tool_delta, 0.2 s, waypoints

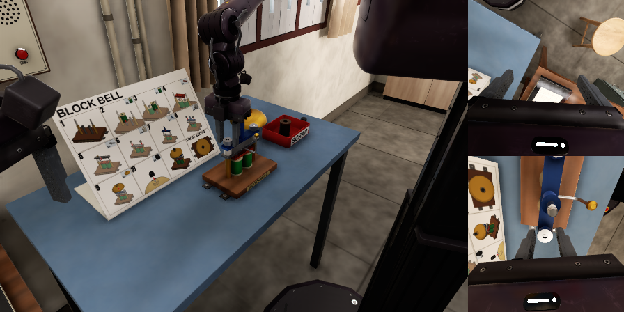R -17 411 696, 0 100 0, 88 0 -48, 36. L -219 225 205, 0 100 0, -29 0 -96, 110. Base. Camera 1382, 0 56 83, 100 0 0

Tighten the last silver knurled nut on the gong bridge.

R500499499500500444500 L500500500500500500500 B500500500
